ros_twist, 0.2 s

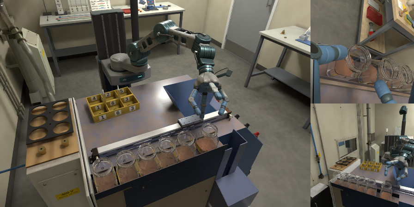R 861 123 189, 76 -36 -55, -43 -90 0, 66, tips 0 -43 156, 123 0 139, 0 42 156, -123 0 139. Base. Camera 1311 -326 696, -71 34 -62, 42 91 1

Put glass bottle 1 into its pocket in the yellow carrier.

twist: {linear: {x: 0.000, y: 0.001, z: -0.003}, angular: {x: 0.00, y: 0.00, z: 0.00}}
gripper: {position: 0.075}
thumb: {thumb_x: 0.000, thumb_y: -0.007, thumb_z: 0.003}
index: {index_x: 0.005, index_y: 0.000, index_z: -0.001}
middle: {middle_x: 0.000, middle_y: 0.008, middle_z: 0.003}
ring: {ring_x: -0.005, ring_y: 0.000, ring_z: -0.001}
cmd_vel: {linear: {x: 0.000, y: 0.000}, angular: {z: 0.00}}
